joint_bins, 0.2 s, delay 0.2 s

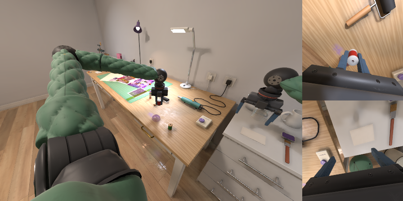R joints 87 26 -78 98 89 -100 72, 770 15 156, 0 0 -100, 0 -100 0, 110. L joints -20 105 14 126 97 -75 84, 565 488 91, 1 -1 -100, 70 -71 1, 26. Torso joints 495. Camera 119 71 523, 55 62 -56, 75 -66 0

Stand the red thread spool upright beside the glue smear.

130 128 125 128 129 130 128 255 144 107 122 129 118 108 126 38 129
